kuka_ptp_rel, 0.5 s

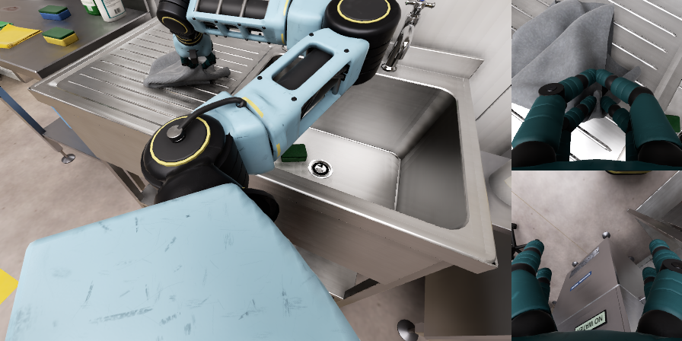R joints 145 54 -126 109 -59 91 136, 418 -242 1033, 0 0 -100, 0 100 0, 112, tips 19 -66 131, 19 66 131, -19 66 131, -19 -66 131. L joints 102 16 82 122 115 70 -158, 143 703 979, 13 64 -76, 98 -21 0, 0, tips 19 5 132, 19 -6 133, -19 -7 133, -19 11 133. Torso joints 607. Camera 78 70 1298, 20 56 -80, 94 -34 0

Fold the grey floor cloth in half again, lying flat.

R: PTP_REL {A1 0.01, A2 0.04, A3 -0.02, A4 0.08, A5 -0.03, A6 -0.03, A7 0.04}
L: PTP_REL {A1 -3.65, A2 -2.38, A3 2.17, A4 4.29, A5 8.44, A6 -0.73, A7 -1.41}
